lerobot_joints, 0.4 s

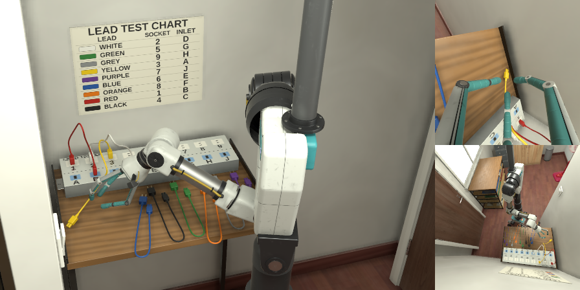R joints -9 3 13 125 13 -74 20, 509 -351 935, 69 2 -72, 63 -49 60, 35, tips 0 -24 199, 20 12 200, -21 12 200. Torso joints 518. Base. Camera 118 1087 2116, 2 -83 -56, -100 -5 3
{"j1.pos": -9.3, "j2.pos": 2.5, "j3.pos": 13.0, "j4.pos": 125.4, "j5.pos": 13.3, "j6.pos": -73.6, "j7.pos": 19.5, "grip.pos": 20, "thumb_x.pos": 0.0, "thumb_y.pos": -23.9, "thumb_z.pos": 199.5, "index_x.pos": 20.5, "index_y.pos": 11.6, "index_z.pos": 200.0, "middle_x.pos": -20.7, "middle_y.pos": 11.6, "middle_z.pos": 200.0, "t1.pos": 518.2, "forward.pos": 0.0, "left.pos": 0.0, "turn_left.pos": 0.0}

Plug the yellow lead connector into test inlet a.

{"j1.pos": 2.4, "j2.pos": -9.0, "j3.pos": 27.0, "j4.pos": 120.7, "j5.pos": 18.4, "j6.pos": -83.5, "j7.pos": 47.4, "grip.pos": 20, "thumb_x.pos": 0.0, "thumb_y.pos": -24.0, "thumb_z.pos": 199.4, "index_x.pos": 20.6, "index_y.pos": 11.6, "index_z.pos": 199.9, "middle_x.pos": -20.8, "middle_y.pos": 11.6, "middle_z.pos": 199.9, "t1.pos": 518.2, "forward.pos": 0.0, "left.pos": -0.1, "turn_left.pos": 0.0}
